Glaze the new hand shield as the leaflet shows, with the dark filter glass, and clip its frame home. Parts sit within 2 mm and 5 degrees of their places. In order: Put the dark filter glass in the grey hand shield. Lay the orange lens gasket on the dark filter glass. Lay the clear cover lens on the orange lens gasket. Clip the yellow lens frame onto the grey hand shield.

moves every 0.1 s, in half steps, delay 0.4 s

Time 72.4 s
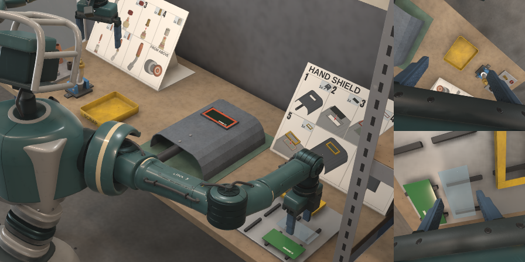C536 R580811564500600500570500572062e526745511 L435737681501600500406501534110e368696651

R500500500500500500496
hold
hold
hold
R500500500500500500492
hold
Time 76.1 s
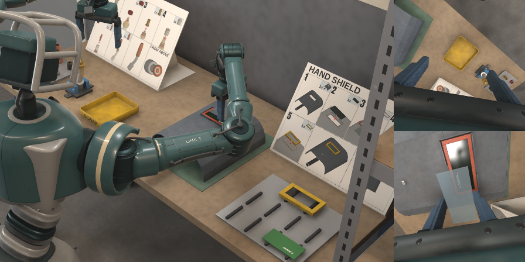C536 R532787661500600500570500572050e535752586 L435737681501600500406500534110e368696651

hold
hold
hold
hold
R500502500
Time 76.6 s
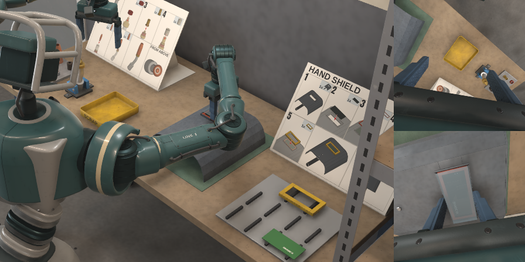C536 R528794669500600500570500572050e530754595 L435737681501600500406500534110e368696651

R500506500
R500510498500502500500
R500510498
R500506500
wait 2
R500502500500500500512
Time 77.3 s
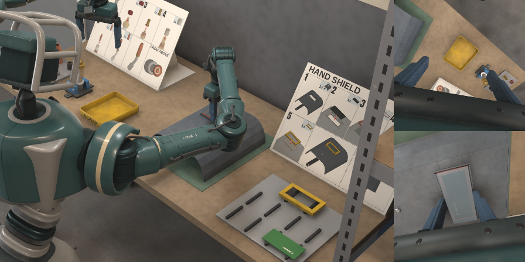C536 R528796669500600500570500571050e531755595 L435737681501600500406501534110e368696651

hold
hold
hold
hold
hold
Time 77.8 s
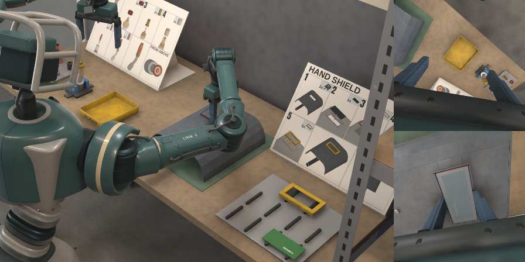C536 R528796669500600500570500571054e531755595 L435737681501600500406501534110e368696651

R500476500
R503454495
R519446474
R540456447500500500503
R557480429
R561502420500500500504
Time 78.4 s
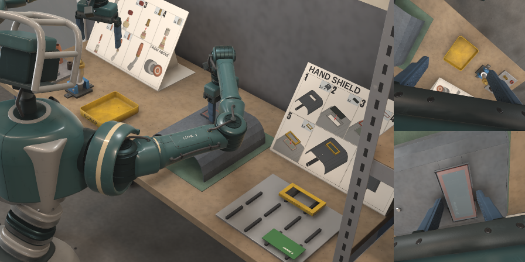C536 R528793669500600501570500571062e531755595 L435737681501600500406500534110e368696651

R563514418
R564514415498500500500
R564514415
R566514415498500500503
R564514415
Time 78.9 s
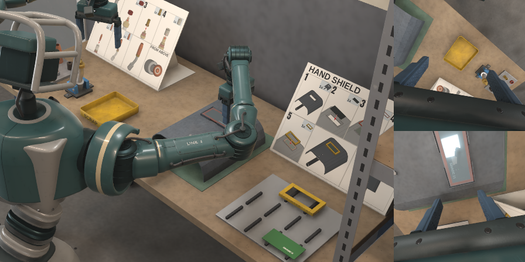C536 R541787653500600501570499571067e537752582 L435737681501600500406501534110e368696651

R564514415
R563512418
R565514417500500500503
R565514417
R563514418
